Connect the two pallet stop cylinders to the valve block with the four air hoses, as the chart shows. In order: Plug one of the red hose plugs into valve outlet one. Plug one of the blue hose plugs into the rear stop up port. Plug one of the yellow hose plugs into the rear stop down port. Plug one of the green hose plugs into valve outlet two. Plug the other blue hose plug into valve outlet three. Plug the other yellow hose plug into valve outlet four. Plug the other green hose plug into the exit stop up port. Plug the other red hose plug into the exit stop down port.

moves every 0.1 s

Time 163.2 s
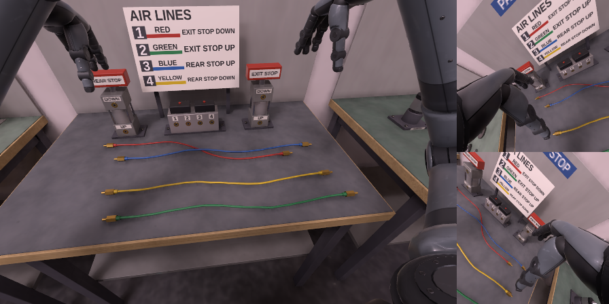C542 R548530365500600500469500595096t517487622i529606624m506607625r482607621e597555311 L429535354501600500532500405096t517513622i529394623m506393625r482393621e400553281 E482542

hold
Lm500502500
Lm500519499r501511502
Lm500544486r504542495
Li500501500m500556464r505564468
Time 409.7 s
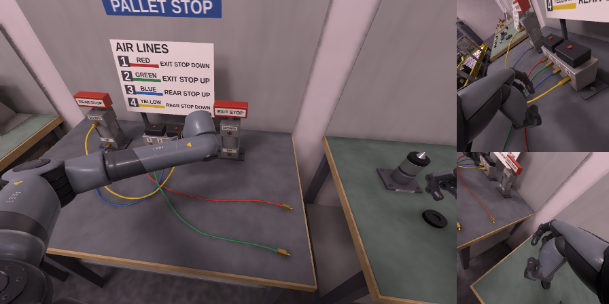C544 R607585304499600501478499598015t517524608i526568609m506544575r487540567e604605225 L456626374503599514599500483013t517474608i526433609m506456575r487460567e410576310 E514544

L515497475501516500500
L517500474500516500500
L519501474500516500500
L522502476500516499500
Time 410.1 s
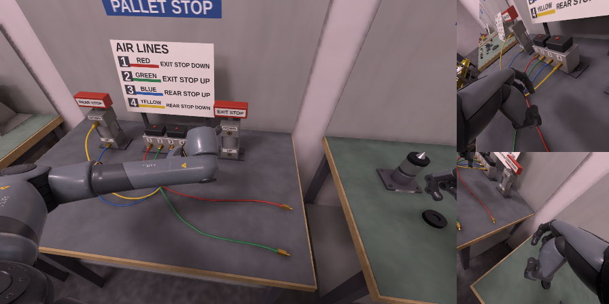C544 R607585304499600501478499598015t517524608i526568609m506544575r487540567e604605225 L463626363506599514591500459014t517475608i526433609m506456575r487460567e405575306 E514544

L525502477500516499500
L527502476500516499500e500500500
L530504475500517499500
L531504475500517499500
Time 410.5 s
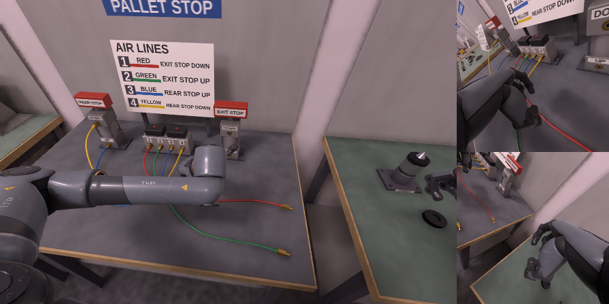C544 R607585304500600501478499598015t517524608i526568609m506544575r487540567e604605225 L476628353511599512578499437014t517475608i526433609m506456575r487460567e405576306 E514544

L532505474500516499500
L533505475501516499500e511507505
L535505475501517499500
L535503475500517499500
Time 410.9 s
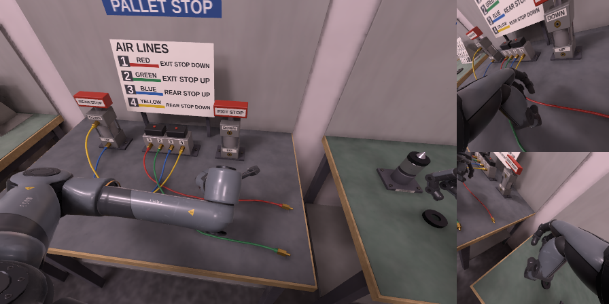C544 R607585304500600501478499598015t517524608i526568609m506544575r487540567e604605225 L490629342515598510559499420014t517475608i526433609m506456575r487460567e410580308 E514544

L534502475500516499500e516506507
L533502475501516499500
L533503476501517499500
L532505476500517499500
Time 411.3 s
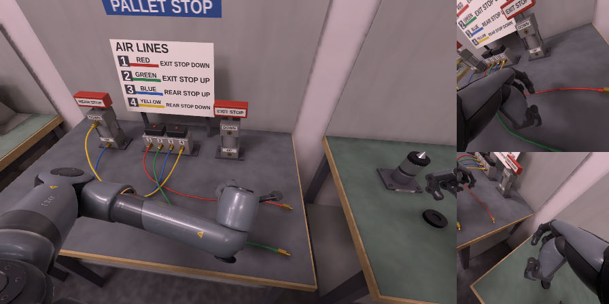C544 R607584304500600501478499598015t517524608i526568609m506544575r487540567e604605225 L505630332518598507537500407014t517475608i526433609m506456575r487460567e417583310 E514544

L530506475500516499500e517504505
L529507476500513499500
L528509477499512500500
L525511478499511500500
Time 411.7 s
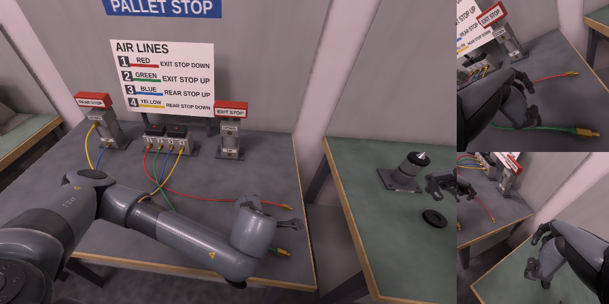C544 R607585304500600501478499598015t517524608i526568609m506544575r487540567e604605225 L518634321519598503518499402014t517475608i526433609m506456575r487460567e425586312 E514544

L521513479499509499500e516506501
R500500500 L519513480499508499500
L517512482500508500500
L514512483500507500500
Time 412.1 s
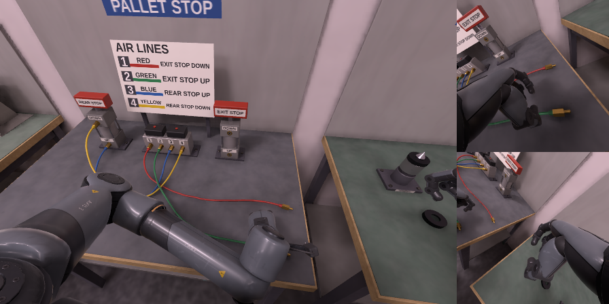C544 R607585304500600501478499598015t517524608i526568609m506544575r487540567e604605225 L526640313519598500505499400014t517475608i526433609m506456575r487460567e433589312 E514544

L512511486499506500500
L510510488499505500500
L509508491500504499500
L508506492500503499500
